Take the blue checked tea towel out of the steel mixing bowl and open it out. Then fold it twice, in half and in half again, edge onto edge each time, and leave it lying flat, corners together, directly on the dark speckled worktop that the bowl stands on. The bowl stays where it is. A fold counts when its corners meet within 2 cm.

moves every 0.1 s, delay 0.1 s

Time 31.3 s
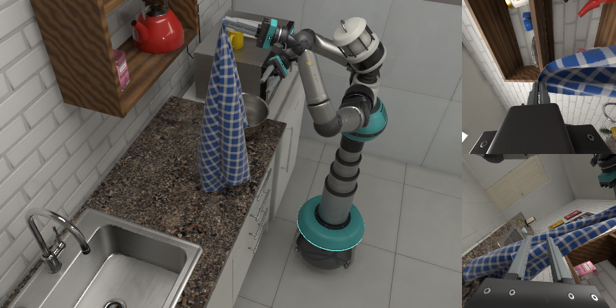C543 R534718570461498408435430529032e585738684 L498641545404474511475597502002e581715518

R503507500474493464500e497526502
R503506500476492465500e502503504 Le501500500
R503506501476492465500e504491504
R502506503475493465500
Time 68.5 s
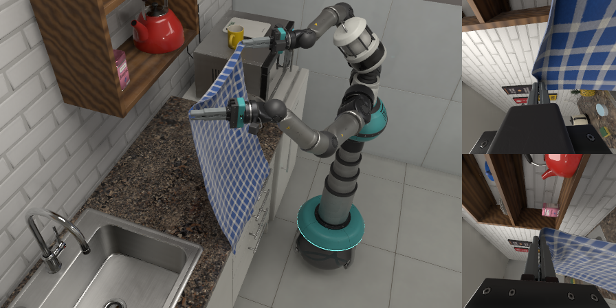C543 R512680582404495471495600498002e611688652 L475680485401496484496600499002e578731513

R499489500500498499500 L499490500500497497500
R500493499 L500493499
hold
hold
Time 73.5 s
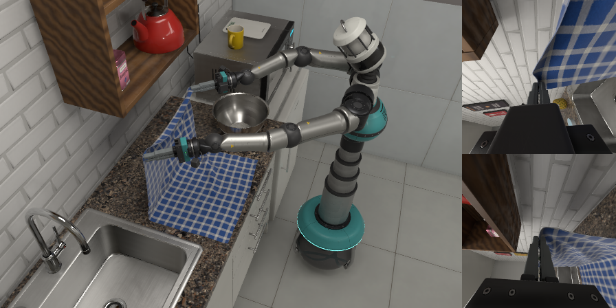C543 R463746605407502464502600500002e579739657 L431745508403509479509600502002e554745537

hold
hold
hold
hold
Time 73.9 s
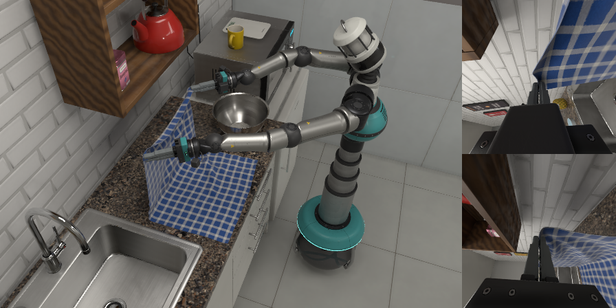C543 R463746605407502464502600500002e579739657 L431745508403509479509600502002e554745537

hold
hold
hold
hold
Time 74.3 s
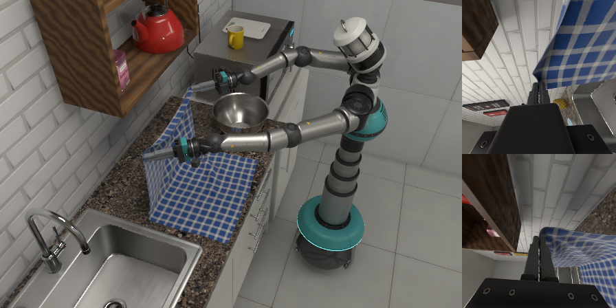C543 R463746605407502464502600500002e579739657 L431745508403509479509600502002e554745537

hold
hold
hold
hold
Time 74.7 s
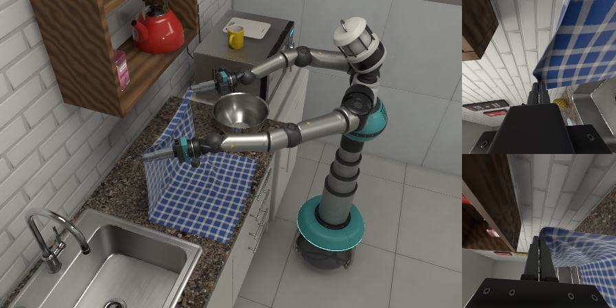C543 R463746605407502464502600500002e579739657 L431745508403509479509600502002e554745537

hold
hold
hold
hold
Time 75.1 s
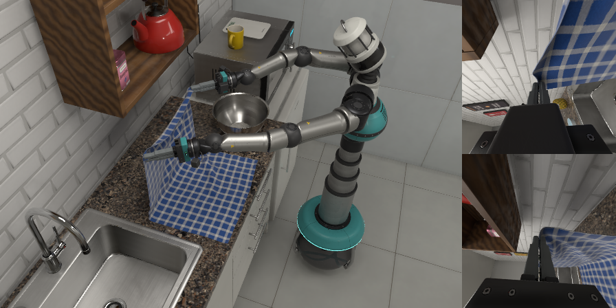C543 R463746605407502464502600500002e579739657 L431745508403509479509600502002e554745537

R499508501501499499500 L501507499
R500515500502499498500 L504514497500500499500
R506517496502501496500 L510518495500502497500
R515517493502504493500 L516518493501504495500
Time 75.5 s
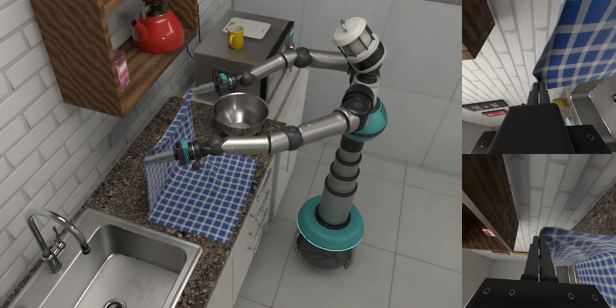C543 R464751604407506464505600502002e579739658 L433750507403511480511599502002e557747532

R524518491503508491500 L524519491501507494500
R529521491504510489500 L528521491501509493500
R531526490504509487500e506478496 L531526489501510492500e531498468
R532529489504507486500e502494502 L532530489501510491500
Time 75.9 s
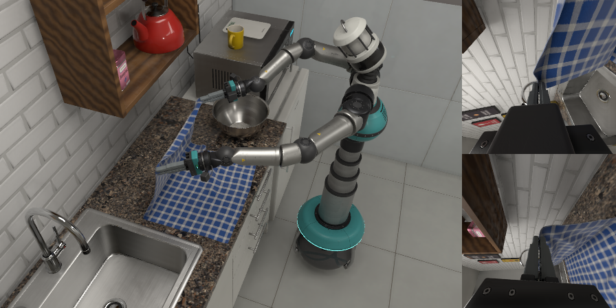C543 R476760601405521476521598505002e581727657 L444759502403521492521598501002e568748518

R533530488503505486500e502495500 L533532490501509492500
R534531487503504487500e502492494 L534532490500509492500
R533533487503503487500 L534532488500509492500
R531535488502503487500e498506495 L532534489500509492500
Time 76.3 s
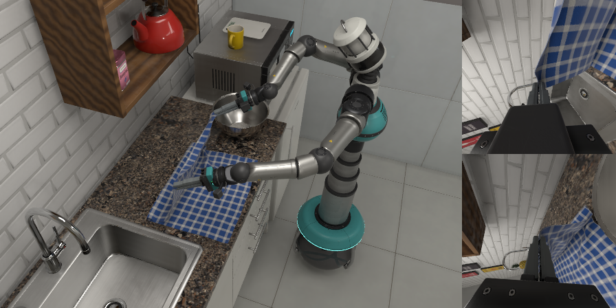C543 R490774595410541484540591508002e582725656 L459773497406533504533595499002e581750508

R530536489502503487500e497510496 L530536490499508491500
R530537489502503488500e497509493 L530536490499508491500
R529536489501502490500 L530535490499507492500
R529537489501501490500e495519496 L529536490499506493500
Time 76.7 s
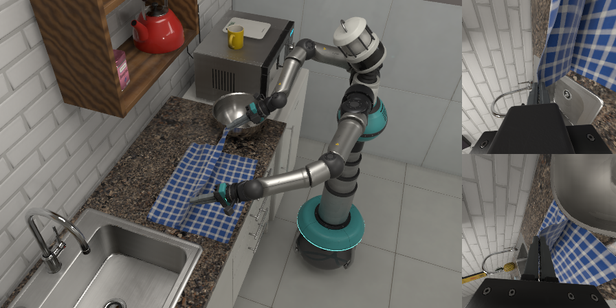C543 R503789591418556488555583508002e581730653 L472789493411544514544590493002e588750504

R529536491501500491500e495520497 L528536491498505493500
R528535491501500492500e497516496 L528534490498505493500
R524531492501499493500e496521497 L525531492499504493500
R521528493501498494500e496523502 L522528492499503494500
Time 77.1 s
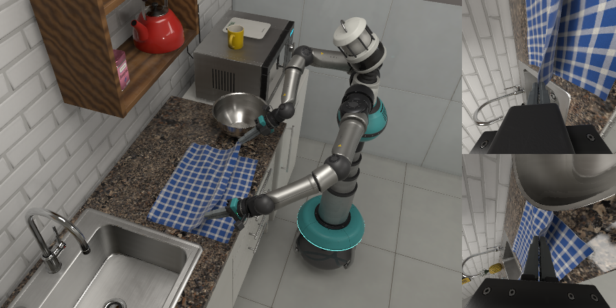C543 R515804587425565489565576510002e579738652 L484804489417553519552585488002e592751503

R518527495501498495500e497521502 L520526493498503495500
R518527494501498496500e498524501 L519525493498502495500e504506499
R513519495e499520502 L513518495499501497500e504507499
L505508499
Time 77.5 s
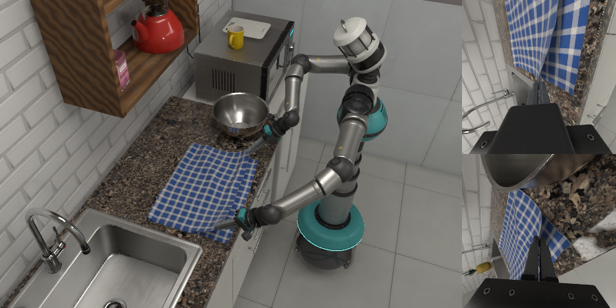C543 R522814584429569488568572512002e578748653 L491814487421558521556581485002e594753502

hold
L500500500500500499500
hold
hold
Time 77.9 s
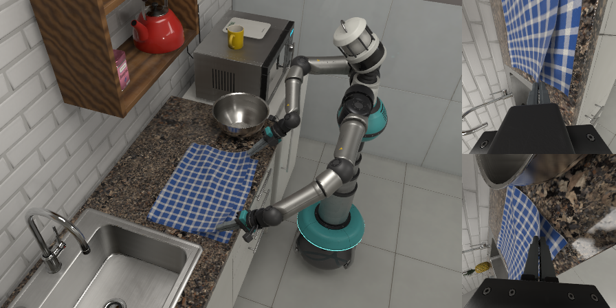C543 R523815584429569488568572512002e578748653 L492814487422559521557581485002e594753502

R501508500500498500500 L504508497499496496500
R503515499500496500500 L508516495498492492500
R503518499500496500500 L510519495498490490500
R503517499500497500500e501515505 L509518495498491491500
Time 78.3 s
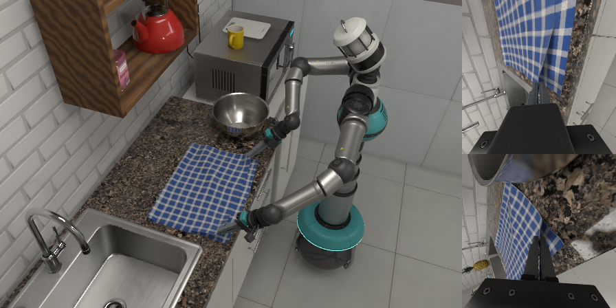C543 R523820584430569485568572515002e578751654 L494820485426567512566575489002e595753501

R502515500500497500500e501516506 L508515496499494493500
R502512500e501513504 L506512498499497495500
R507507496500497500500e501510503 L504508496500498497500
R514503491500496500500e501505501 L504505494500498498500
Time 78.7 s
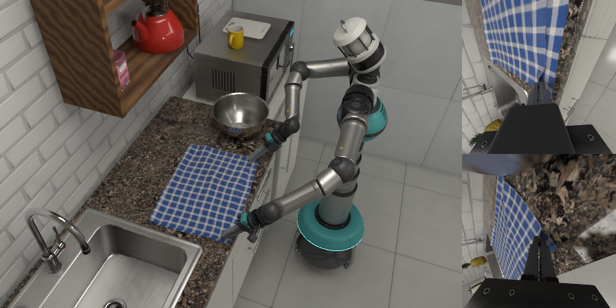C543 R526824583430569481566573518002e578757656 L497824484430571507571570493002e595752501

R517503488500496500500e500501497 L505505493
R518503487500496500500 L505505492500499498500
R519503488500495500500 L505505492
R519503488500495500500e501508498 L505505492499499498500
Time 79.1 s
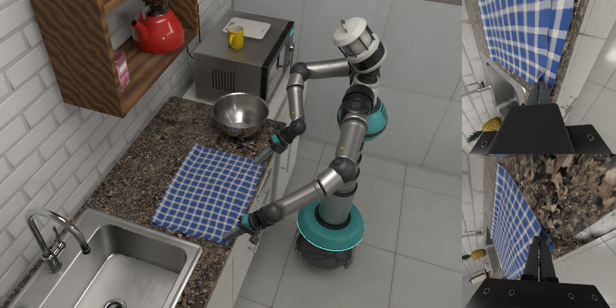C543 R532824579430567477564574521002e578757655 L498824481431572506571570494002e595752501

R519503488500496500500e502514500 L505505493499499498500
R518503489500496500500e502513499 L505505493500499498500
R511503493 L503505495500499498500
R504503497
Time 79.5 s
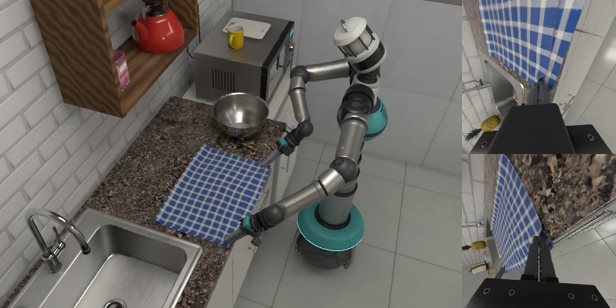C543 R538824575430566474562575524002e579762655 L499824479431572504572569495002e596752501

hold
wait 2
R501502498 L501504498
R503498498 L502499498
R504493497499500501500 L504494497
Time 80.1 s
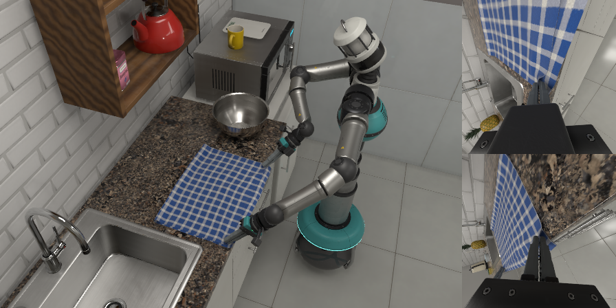C543 R539823575430567473562575524002e579761654 L500823479432573504573568495002e596752501

R507490497498499505500 L506491496500499500500
R509491497497498507500 L509491494500497501500
R510497496497498508500 L510496493500497502500
R510502495497499508500e503515498 L509502494501497502500
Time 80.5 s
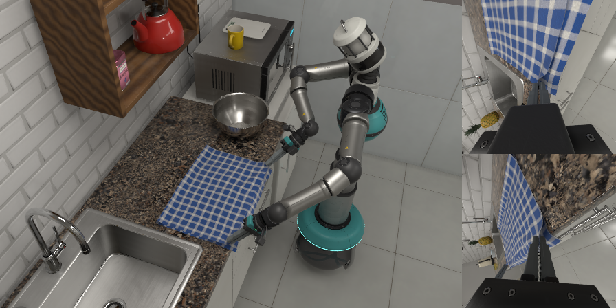C543 R542821573425559470555581522002e579762655 L503820477431572502572569497002e601751499

R510506495497499508500e505522499 L509506496501497501500
R508507496497499508500e506523500 L509507495500497501500
R505505498
hold
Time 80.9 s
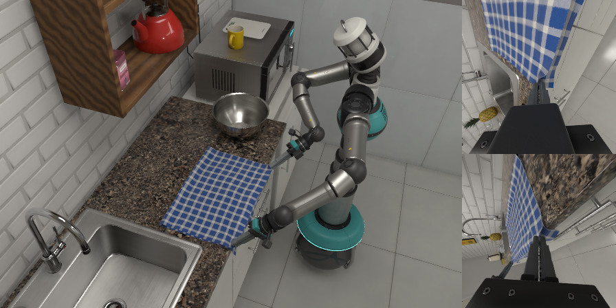C543 R546823572420550467546586520002e581771654 L506823475429571500571571500002e604751499

R500500500 L500500500
hold
hold
R500500500
